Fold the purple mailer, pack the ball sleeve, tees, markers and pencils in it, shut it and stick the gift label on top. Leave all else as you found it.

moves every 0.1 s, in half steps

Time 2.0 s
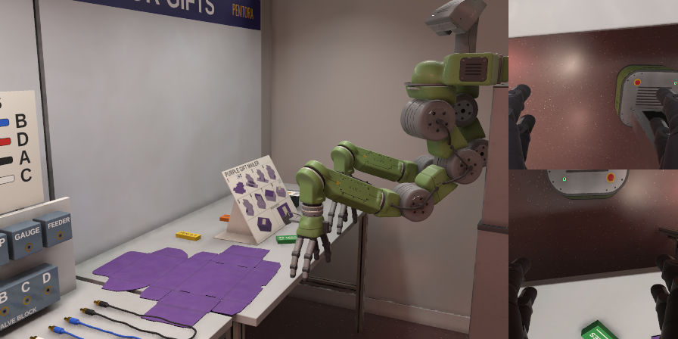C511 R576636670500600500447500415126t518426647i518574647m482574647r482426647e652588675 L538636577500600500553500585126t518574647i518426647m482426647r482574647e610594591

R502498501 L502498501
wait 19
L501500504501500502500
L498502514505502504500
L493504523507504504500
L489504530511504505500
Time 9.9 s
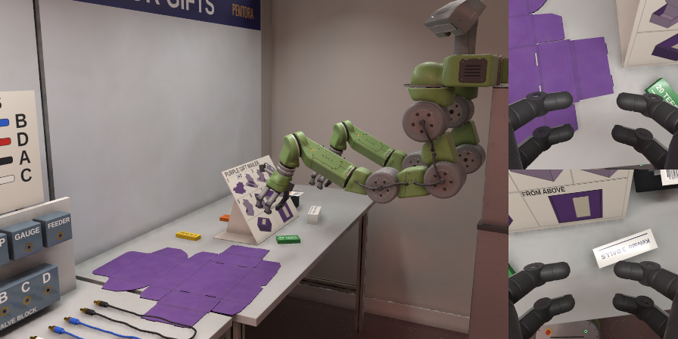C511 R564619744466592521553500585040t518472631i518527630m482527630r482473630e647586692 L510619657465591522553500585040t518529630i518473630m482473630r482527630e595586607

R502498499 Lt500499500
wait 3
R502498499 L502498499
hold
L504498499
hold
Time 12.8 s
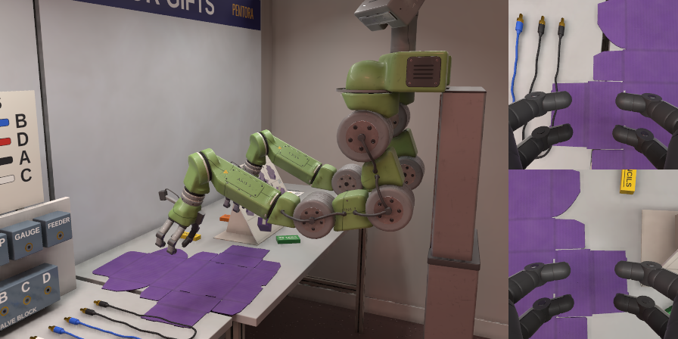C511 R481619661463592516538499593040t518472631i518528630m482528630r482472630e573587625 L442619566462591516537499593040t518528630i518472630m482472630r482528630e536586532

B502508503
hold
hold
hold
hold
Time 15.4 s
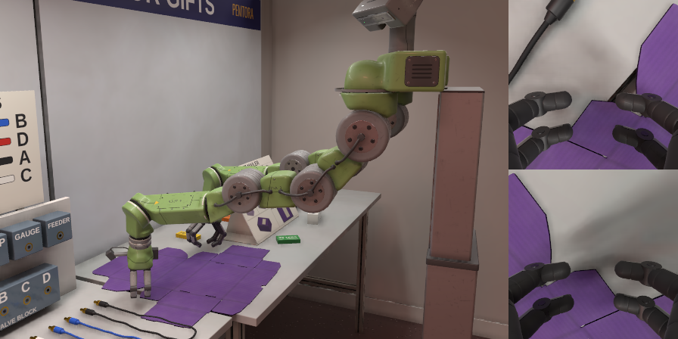C511 R453655668482598494582518554040t518472631i518528630m482528630r482472630e534578641 L417655577491598517478481596040t518528630i518472630m482472630r482528630e494575543

hold
hold
L499468502504500507500
L497436503508500517500
Re495494503 L496434505515500534500e568550476
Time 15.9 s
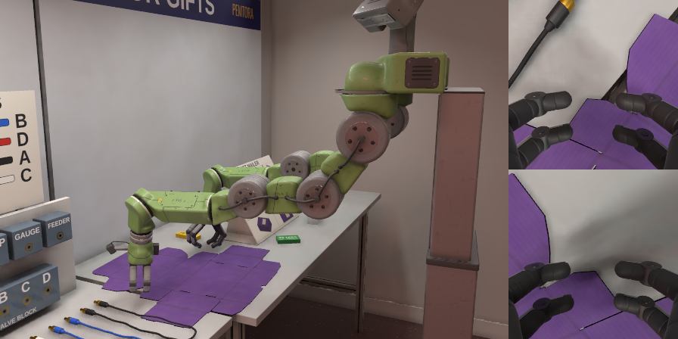C511 R453656668481598494582519554040t518472631i518528630m482528630r482472630e535578641 L416649577485597520479477595040t518528630i518472630m482472630r482528630e499577541

L494448507523500550500
L489458507527500564500
L483458509530500574500
L480462513534500577500
L478462512533500579500
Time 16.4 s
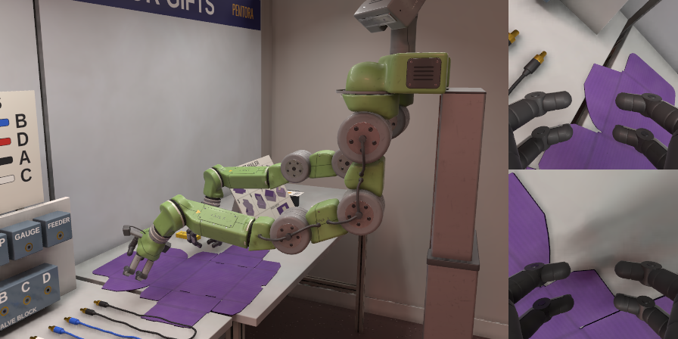C511 R453655667481598494582519554040t518472631i518528630m482528630r482472630e534578641 L411637580441572537497452588040t518528630i518472630m482472630r482528630e524598533

L480464511532500574500
L485468510528500567500
L489480503520498546500
L497492497
L501496496502498507500
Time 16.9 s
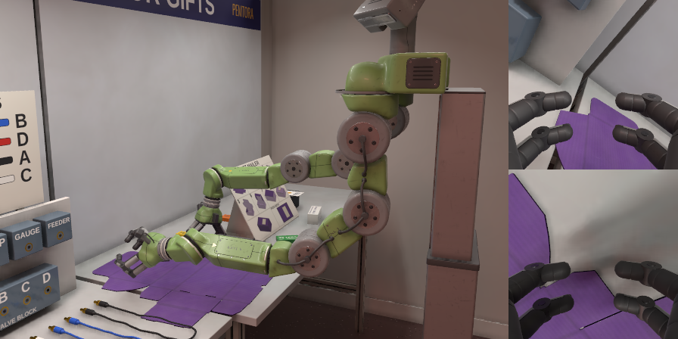C511 R453656668481598494582519554040t518472631i518528630m482528630r482472630e534578641 L406629583415524548526441576040t518528630i518472630m482472630r482528630e533609530

L502498499
hold
hold
hold
hold
L500494500501500502500
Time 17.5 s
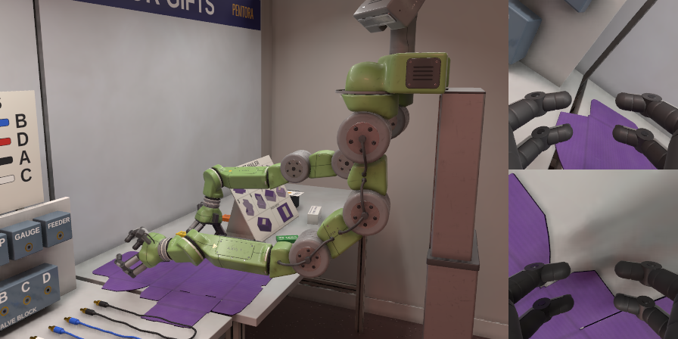C511 R453656668481598494582519554040t518472631i518528630m482528630r482472630e534578641 L406628583415522547527441576040t518528630i518472630m482472630r482528630e533609530

L498486501503500505500
L495476503502500509500
L491464502502498515500e491492503
Re497498503 L485452500503498520500e488488505
L482446497504494522500e486490506
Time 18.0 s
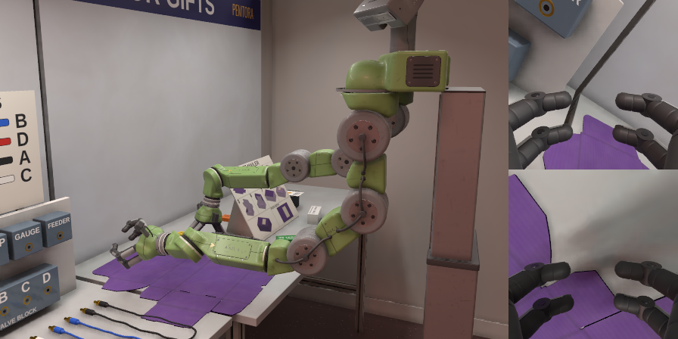C511 R453655668481598494582519554040t518472631i518528630m482528630r482472630e534577641 L403620583412511547533443575040t518528630i518472630m482472630r482528630e532608530

L478442489503490524500e486496506
L476438482501486525500e484494506
L474438474500482523500e483492508
L472442467498478520500e483492508
L471448458497472518500e481492509
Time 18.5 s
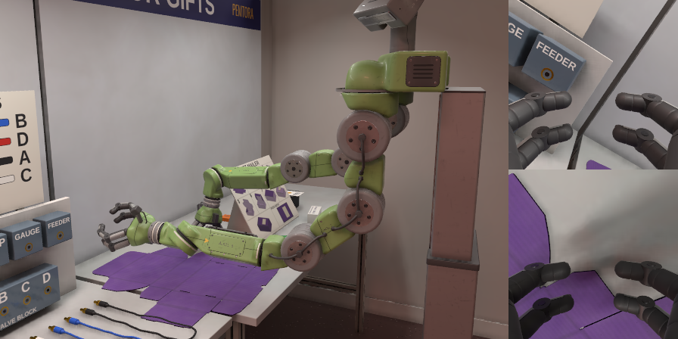C511 R453656668481598494582519554040t518472631i518528630m482528630r482472630e534578641 L395604576406492533532450581040t518528630i518472630m482472630r482528630e528606532

L471460452496468513500e481490509
L470476445493466504500e480490511
L474490446491466495500e480490511
L477506450487468488500e480490511
L482520455485472481500e480488511
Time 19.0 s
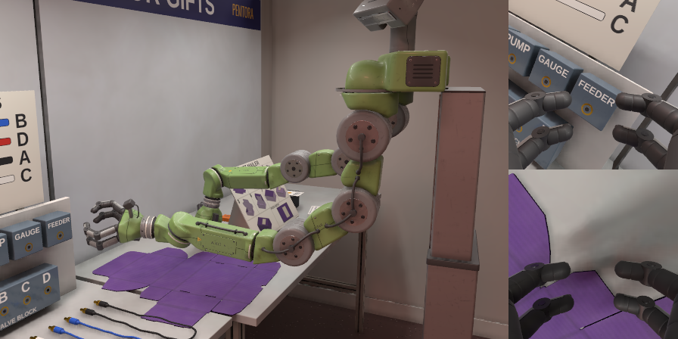C511 R453656668481598494582519554040t518472631i518528630m482528630r482472630e534578641 L388601562400496505506457590040t518528630i518472630m482472630r482528630e524603534

L487534465485476473500e480488511
L492540477486482469500e480486511
L500548487485490466500e483488509
L503548497485496466500e483488508
L508546507487502465500e485488508
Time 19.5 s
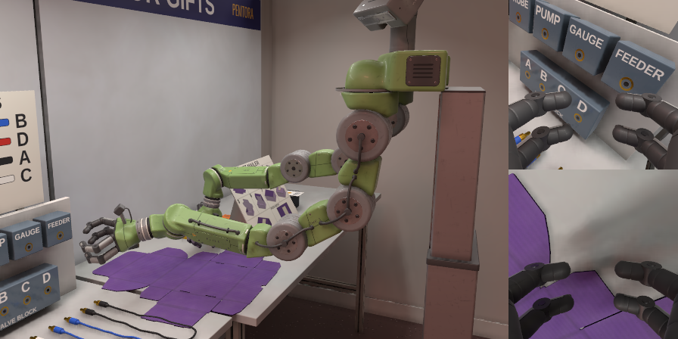C511 R453656668481598494582519554040t518472631i518528630m482528630r482472630e534577641 L386615557403525493486470594040t518528630i518472630m482472630r482528630e520601535

L511540514489506467500e485488508
L514536517491508472500
L514532517492510477500
L512522516495510482500
L511514514496508486500
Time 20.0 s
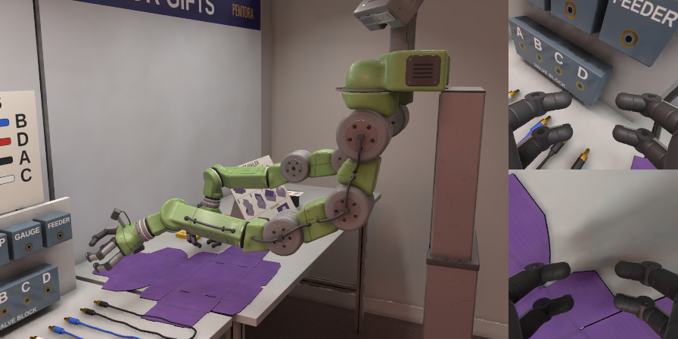C511 R453656668481598494582519554040t518472631i518528630m482528630r482472630e534577641 L389624562411545498488480597040t518528630i518472630m482472630r482528630e518598537

L508508509498504491500
L503502503499502496500
L502500499
hold
hold
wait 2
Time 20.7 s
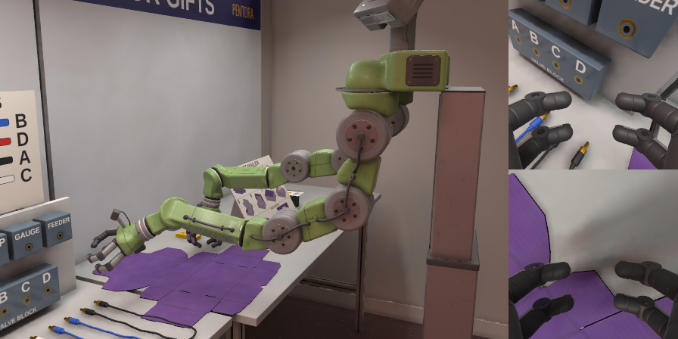C511 R453656668481598494582519554040t518472631i518528630m482528630r482472630e534577641 L390625563412547499489481597040t518528630i518472630m482472630r482528630e518597537

hold
L502496499
hold
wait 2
L522512509505502476500
L542528519508504450500
